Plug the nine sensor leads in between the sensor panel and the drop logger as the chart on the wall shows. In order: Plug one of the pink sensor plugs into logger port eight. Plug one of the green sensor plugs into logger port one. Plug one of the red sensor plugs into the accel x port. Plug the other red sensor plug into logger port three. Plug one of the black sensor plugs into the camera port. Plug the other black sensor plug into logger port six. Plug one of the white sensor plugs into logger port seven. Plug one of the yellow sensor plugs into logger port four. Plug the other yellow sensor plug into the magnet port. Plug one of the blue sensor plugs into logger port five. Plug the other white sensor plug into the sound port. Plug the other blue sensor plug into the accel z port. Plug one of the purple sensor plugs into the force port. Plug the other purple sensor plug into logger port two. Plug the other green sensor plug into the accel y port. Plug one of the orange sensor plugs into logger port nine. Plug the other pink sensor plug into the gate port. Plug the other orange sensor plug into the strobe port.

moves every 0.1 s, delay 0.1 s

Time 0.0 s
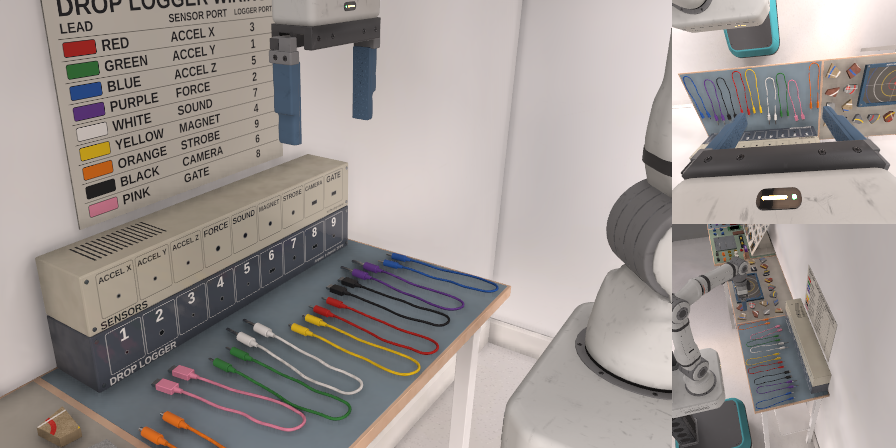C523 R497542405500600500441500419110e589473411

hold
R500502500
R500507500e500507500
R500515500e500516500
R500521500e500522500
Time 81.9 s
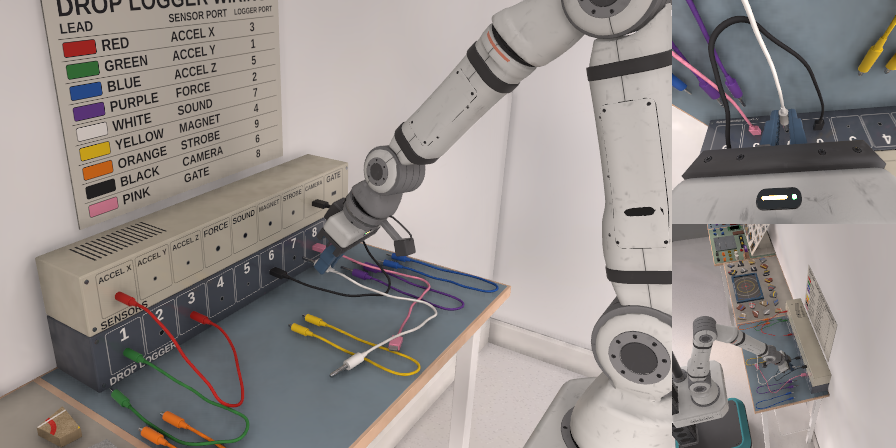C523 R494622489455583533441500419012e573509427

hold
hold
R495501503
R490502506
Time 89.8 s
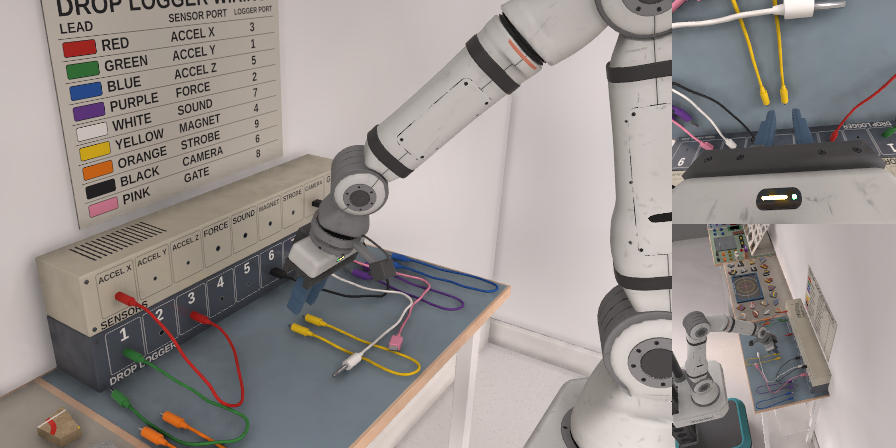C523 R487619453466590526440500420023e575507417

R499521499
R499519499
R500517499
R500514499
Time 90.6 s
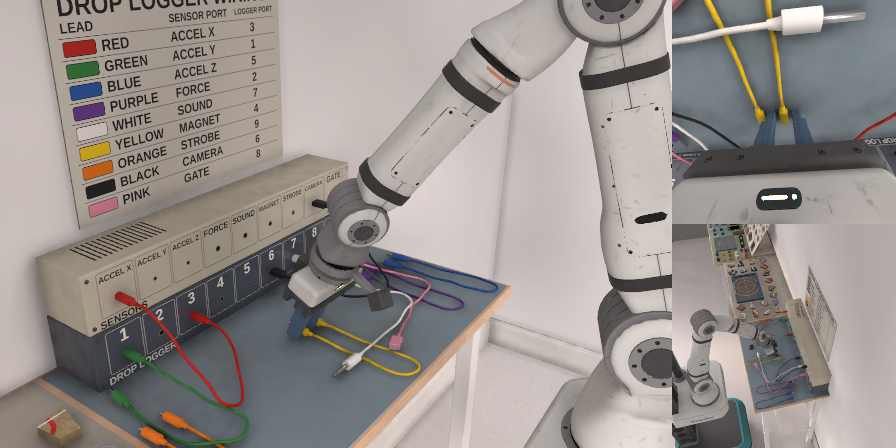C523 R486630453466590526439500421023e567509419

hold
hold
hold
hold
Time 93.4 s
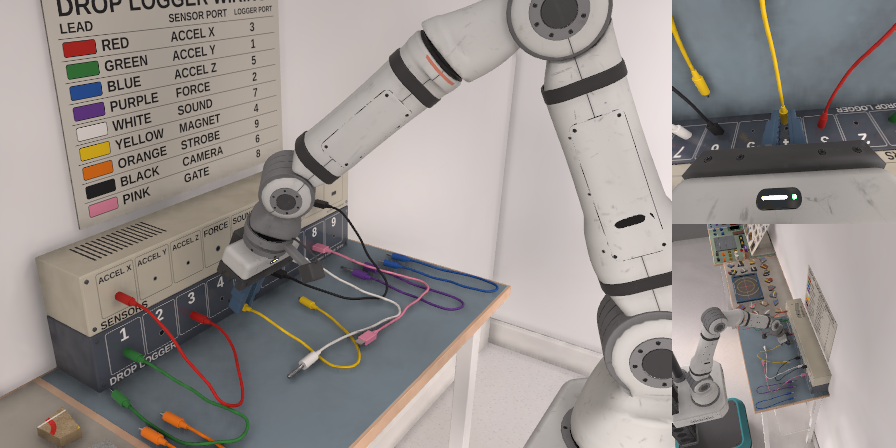C523 R464622457465590526441500420010e556514422

hold
hold
hold
R497499503
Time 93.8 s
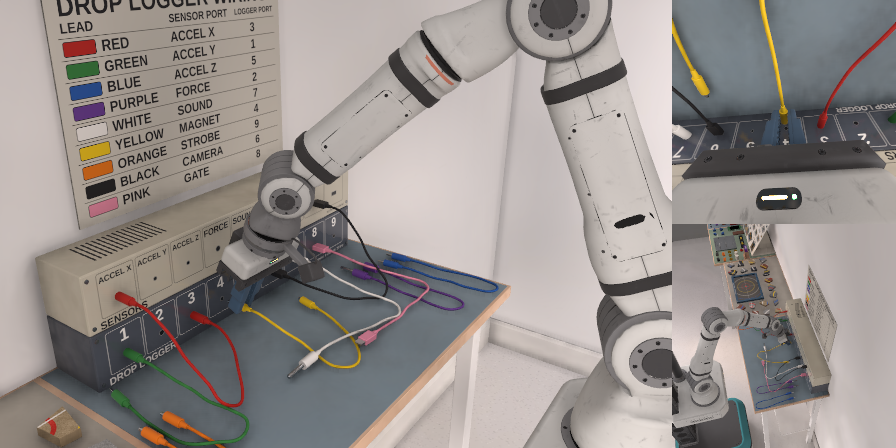C523 R464622457465590526441500420010e556514422

R493499505
R493500505
R495500503
hold
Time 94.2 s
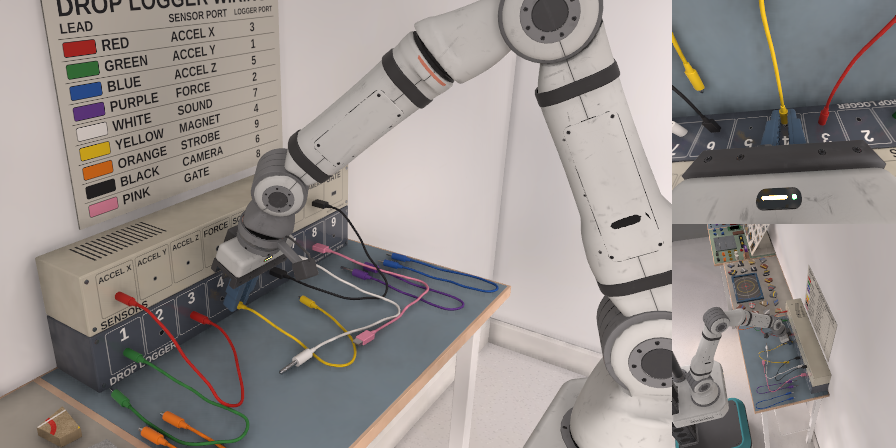C523 R461622459465590526441500420010e554514423

R498499501
R498499502
R497499503
hold
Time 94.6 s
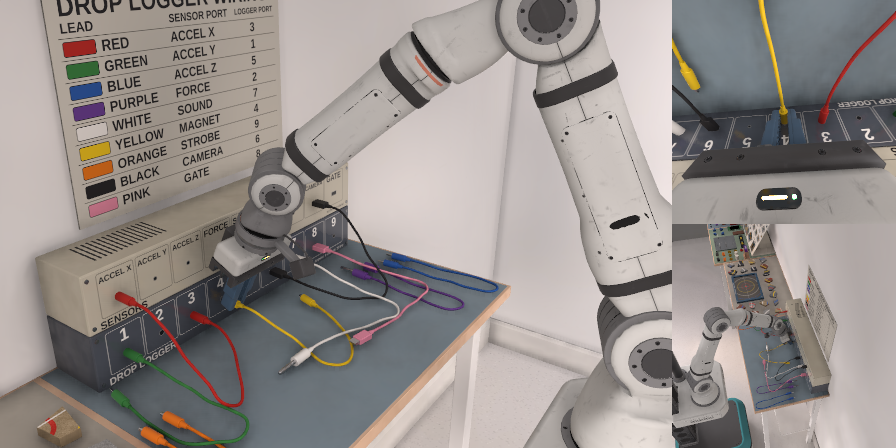C523 R461622459466590525441500419010e553515423

hold
hold
hold
R497500503
R494500505
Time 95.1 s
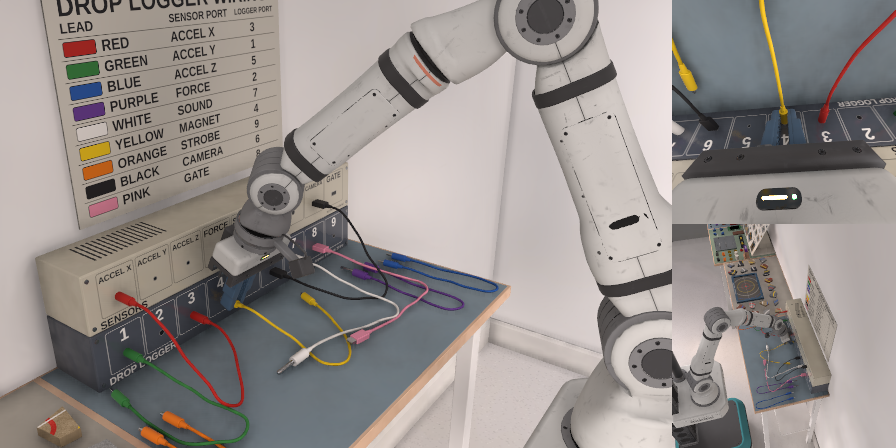C523 R460622459466590525441500419010e553515423

R492500506
R491500506501500501500
R493500505
hold
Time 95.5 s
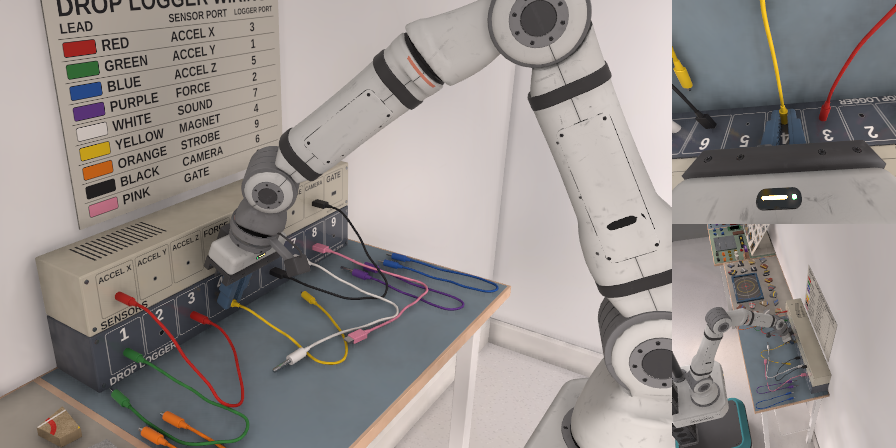C523 R459622460466591525441500419010e551516424

R498499502
R501499500
R502499499
hold
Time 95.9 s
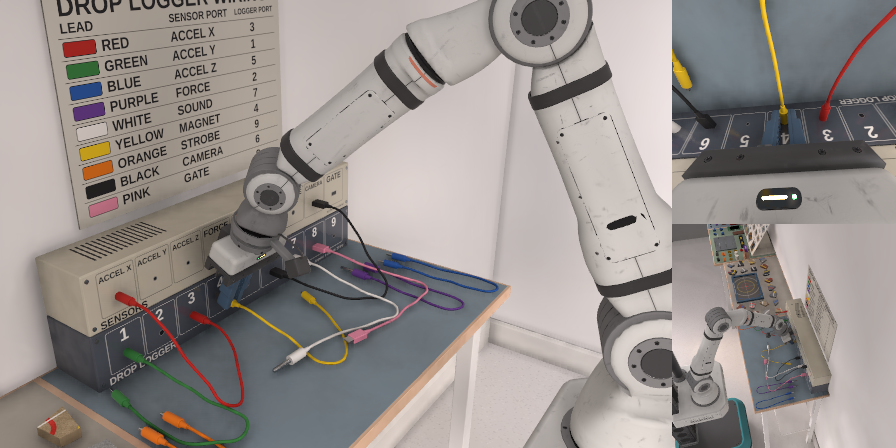C523 R459622460465590526441500419010e552515423

hold
R499499501
R497499502500500500514
R497499503500500500513
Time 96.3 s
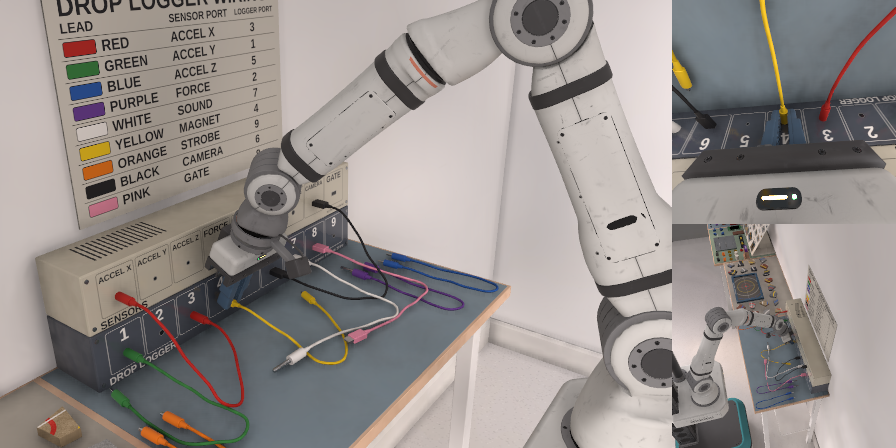C523 R459622460465590526441500419010e552515423

hold
hold
hold
hold
hold
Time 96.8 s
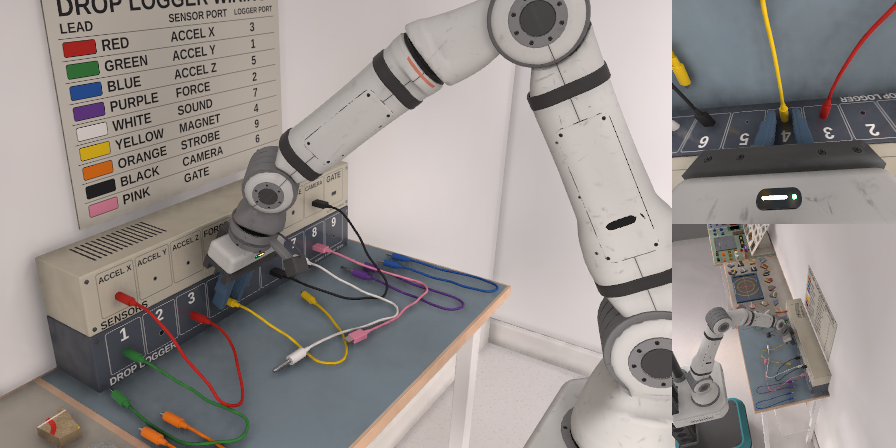C523 R458622461465590526441500419023e552516424

hold
R503489498
R506475495
R510457492
R512446491
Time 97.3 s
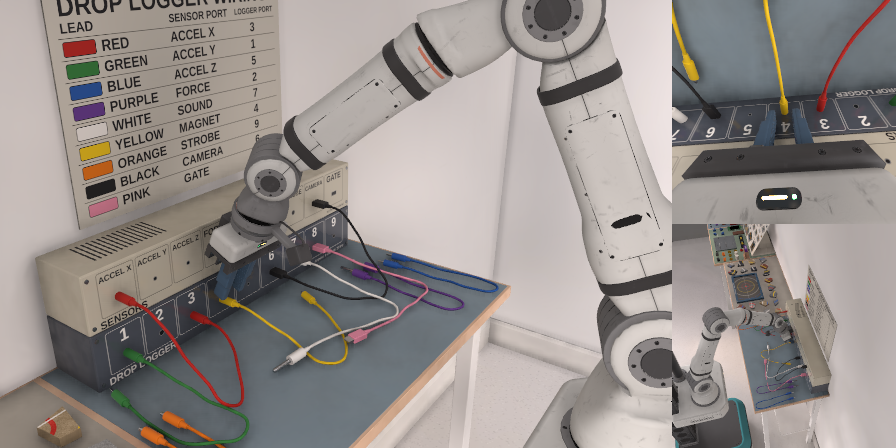C523 R461613459465590526441500419023e558513421

R514440490
R517442491500501500500
R521454496500505499500
R526468503500508499500
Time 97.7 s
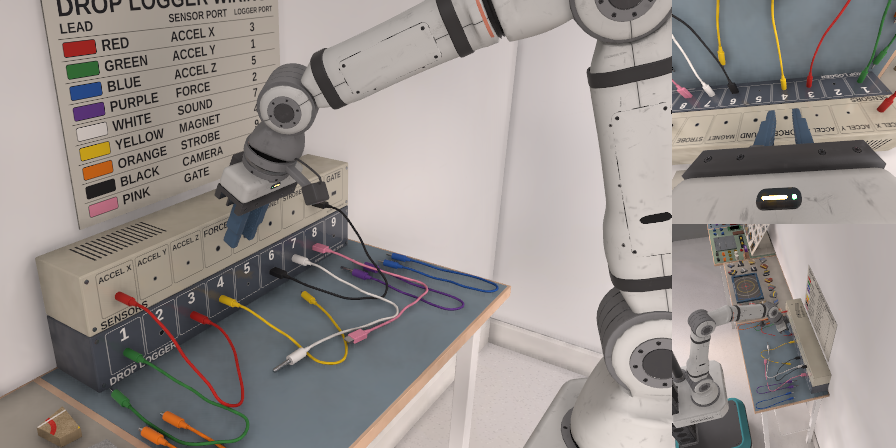C523 R468590456466590527439500421023e573508417

R535484511500513499500
R542497517499517500500
R542510519499517500500
R537521516500515499500
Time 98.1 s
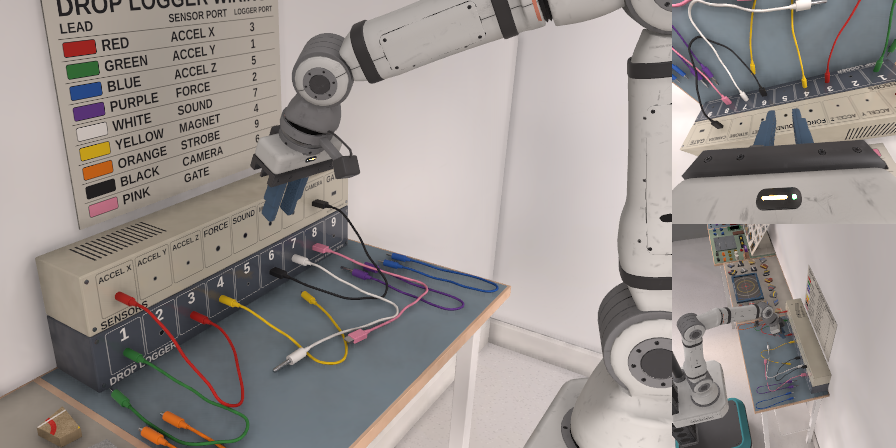C523 R483587461472590532424499435023e583506414

R529535512500511499500
R521547509500507500500
R515556507
R511556505
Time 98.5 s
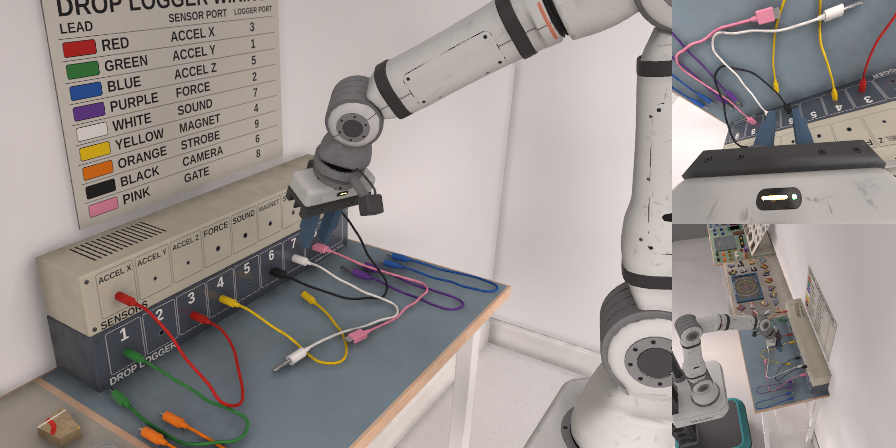C523 R493605465476590535417500444023e582506415

R508545504
R506531503500501500500
R503515501
R501505500
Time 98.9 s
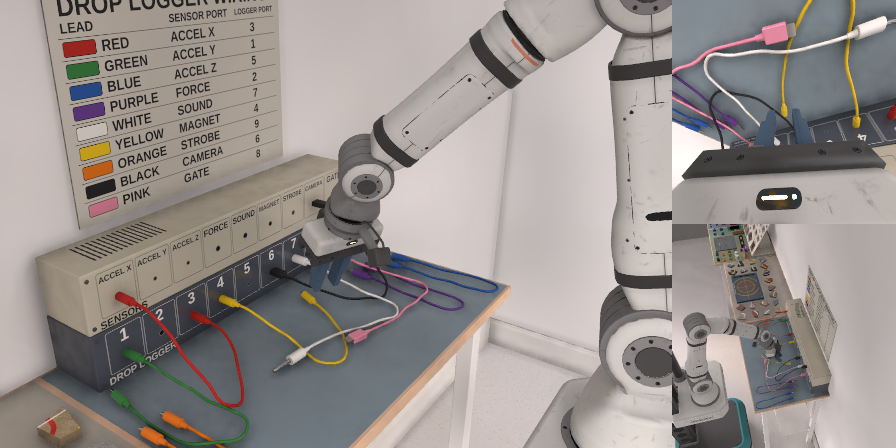C523 R495619467476590536417500445023e576507418

hold
hold
R498511500500501499500
R496522500500503500500
R496527501
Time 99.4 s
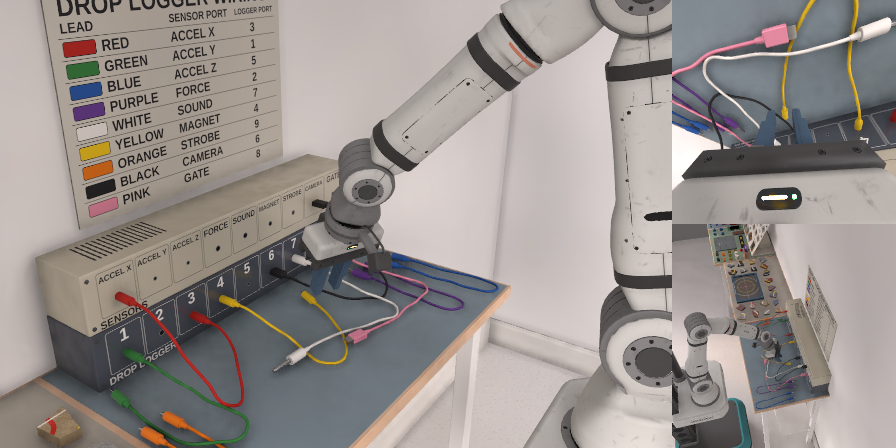C523 R495621467477590536416500445023e574508419

R497521503500501500500
R495512508
R491505512
R490500515
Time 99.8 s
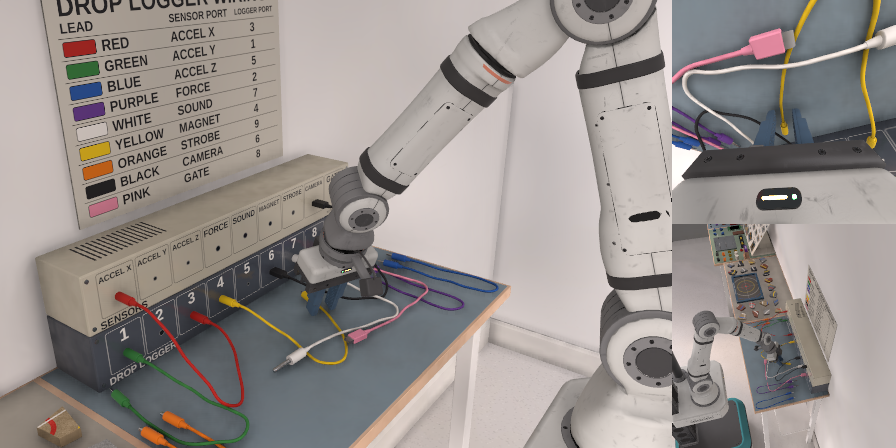C523 R493630469478591536415500447023e565510423

R490499516
R491501515
R492502512
R496502507
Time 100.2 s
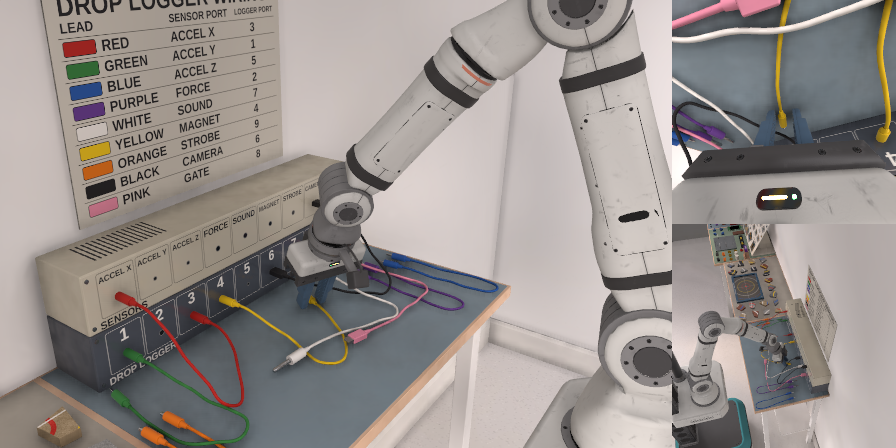C523 R489630474478591536415500447023e563511425

R500501501
hold
R500500500500500500500
hold
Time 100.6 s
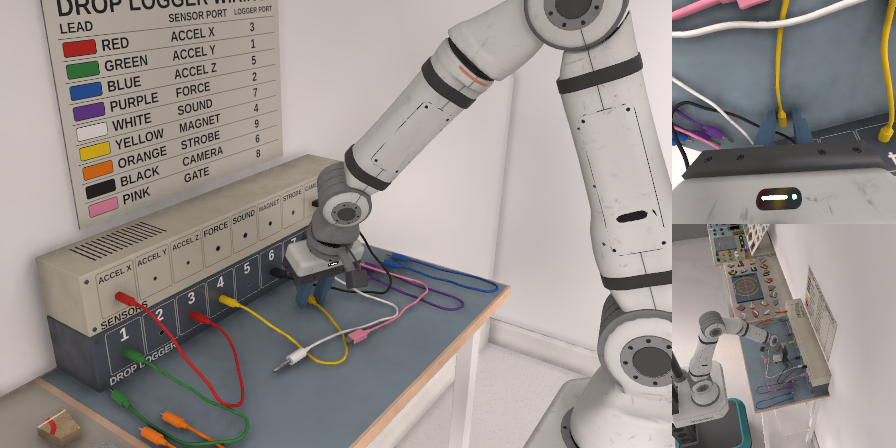C523 R489630474478591536415500447023e562512425

hold
R499498503
R499497505
R499498506
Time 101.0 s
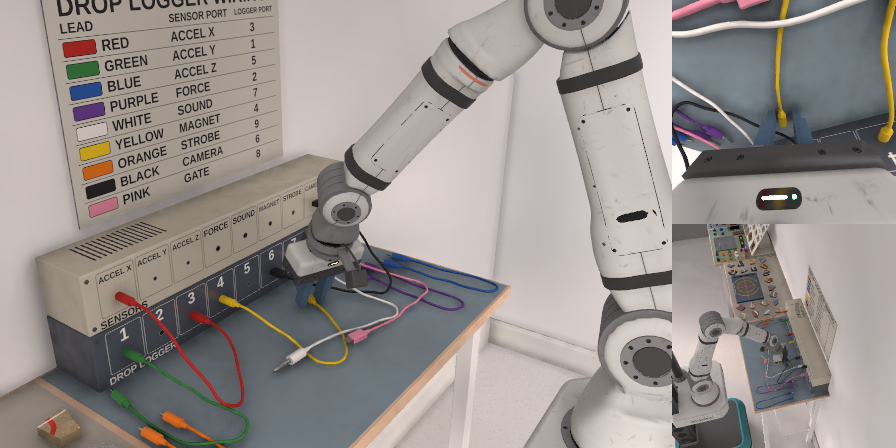C523 R489630475478591536415500447023e562512426

R499501505500499500500
R499502503
R499502501
R500501500
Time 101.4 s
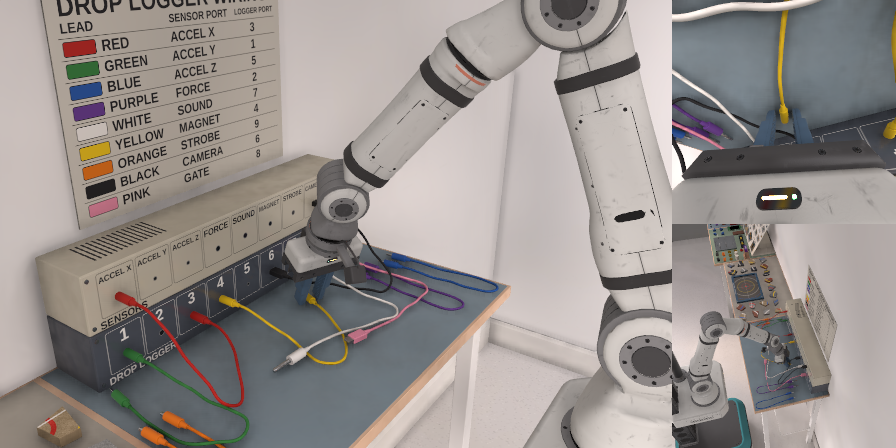C523 R489630477478591536416500447023e562512427

R500501500500500500477
hold
hold
hold
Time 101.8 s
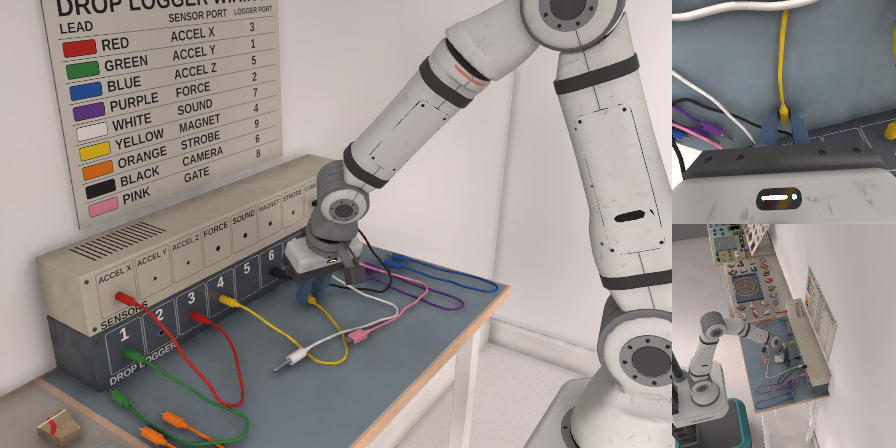C523 R489630477478591536415500447014e562512427

hold
hold
hold
hold
R505497492
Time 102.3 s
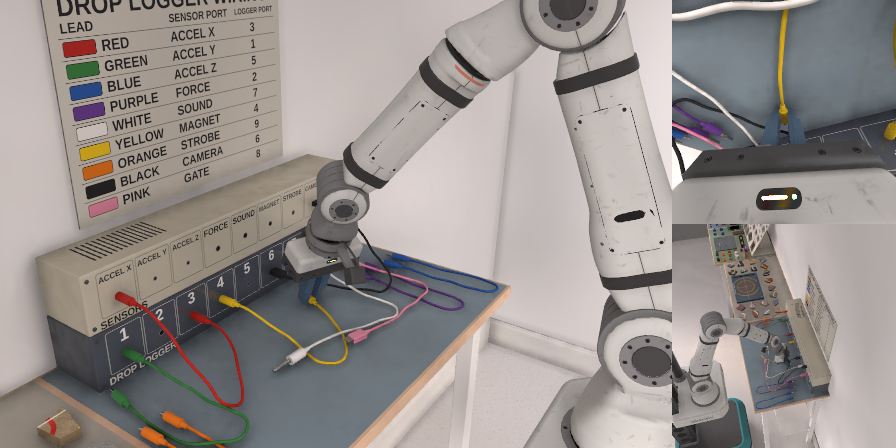C523 R489630477478591536415500447010e562512427

R510490484
R511475482500499500500
R508460486500498500500
R503446493500498500500
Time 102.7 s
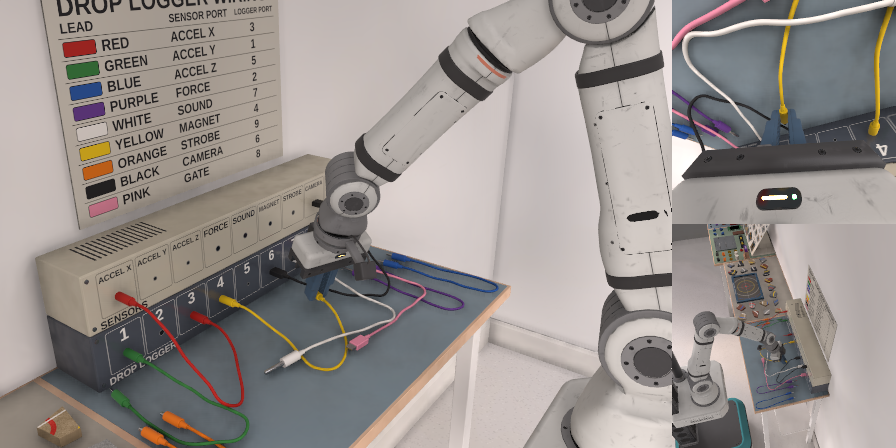C523 R492621471477591536416500445010e571509421

R500438498500497500500
R496441503500493499500
R493450506500490499500
R491466509500489500500
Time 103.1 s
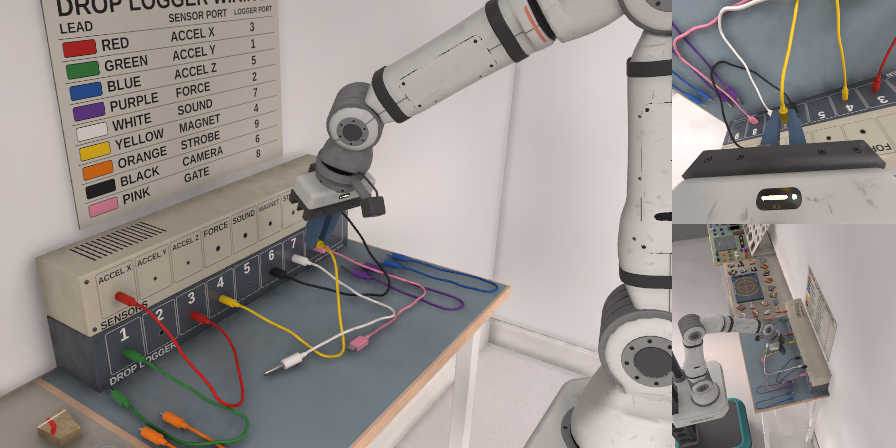C523 R491598471474591534421501438010e583506416

R491480509500488500500
R491492509500489500500
R490499509500490500500
R487508512500490500500
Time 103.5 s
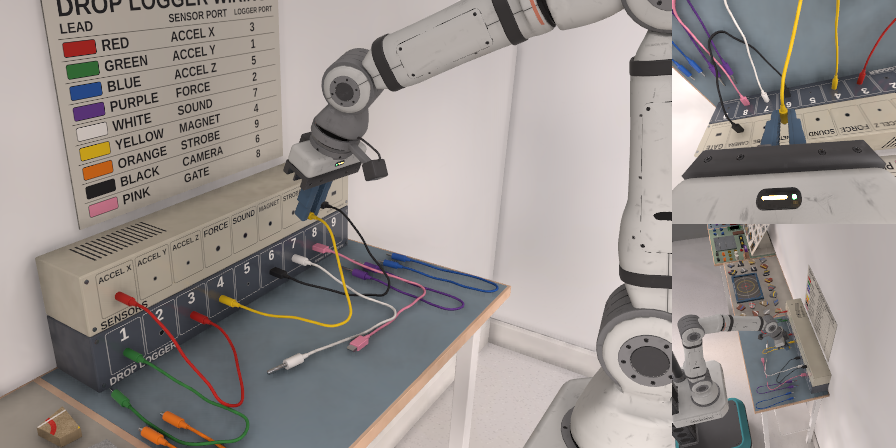C523 R488592474470591529431501428010e583506416

R483516515500489501500
R484522514500492500500
R488520510500496500500
R494512505
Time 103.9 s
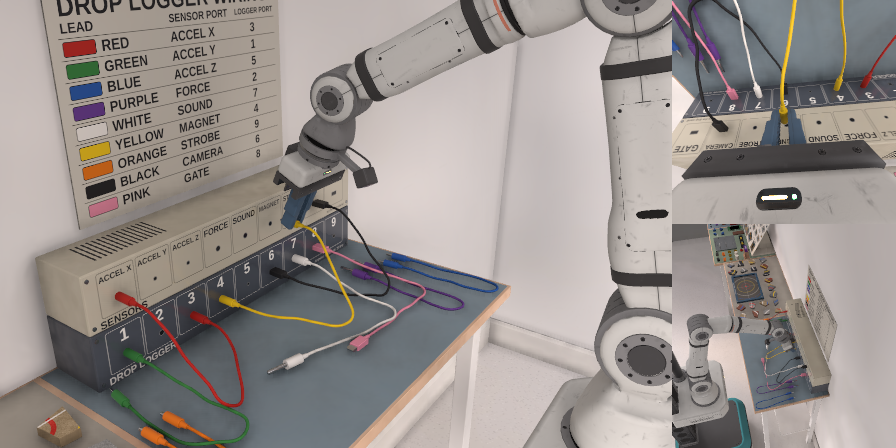C523 R481600480467591525441500419010e574508423

R498504502
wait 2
R500500500
R499500500
R496499502
